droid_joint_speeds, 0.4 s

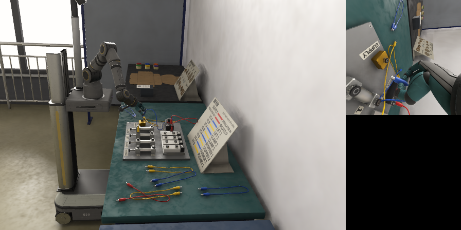R joints 43 36 -14 109 -107 -66 -14, 418 -246 108, 63 -17 -76, 26 96 0, 2, tips 15 28 90, 16 46 92, 5 38 53. Torso joints 594. Base. Camera 387 -1957 832, 11 92 -39, 99 -10 6

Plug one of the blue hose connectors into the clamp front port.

[0.30, 0.39, 0.04, -0.47, -0.23, -0.59, -0.55, 1.00, 0.000, 0.000, 0.000, 0.000, 0.000, 0.000, 0.000, 0.000, 0.000, 0.000, 0.000, 0.000, 0.000]
